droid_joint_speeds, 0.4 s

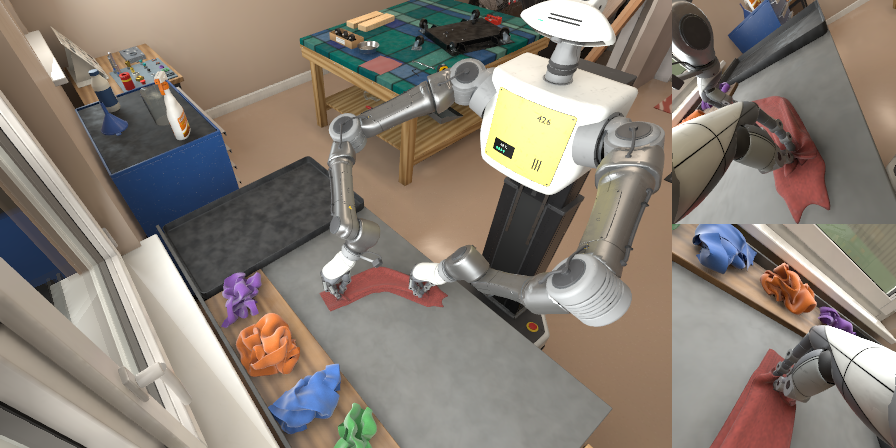R joints 58 43 -75 87 -146 63 -100, 664 -159 24, -1 0 -100, 99 -17 -1, 0, tips 17 42 134, 25 55 136, 4 51 135, -11 51 132. L joints 77 37 -125 114 -6 -32 96, 448 -2 26, -1 0 -100, -46 89 0, 0, tips 18 -48 134, 28 -61 134, 3 -51 134, -11 -52 131. Torso joints 782. Base. Camera 1027 450 1061, -37 -59 -72, -81 59 -7

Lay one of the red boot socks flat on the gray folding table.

[0.00, -0.01, 0.00, -0.01, 0.00, -0.01, 0.00, 1.00, 0.000, 0.000, 0.000, 0.000, 0.000, 0.000, 0.000, 0.000, 0.000, 0.000, 0.000, 0.000, -0.01, 0.01, 0.00, -0.01, -0.01, 0.01, 0.00, 1.00, 0.000, 0.000, 0.000, 0.000, 0.000, 0.000, 0.000, 0.000, 0.000, 0.000, 0.000, 0.000, 0.000, 0.000, 0.000, 0.000]
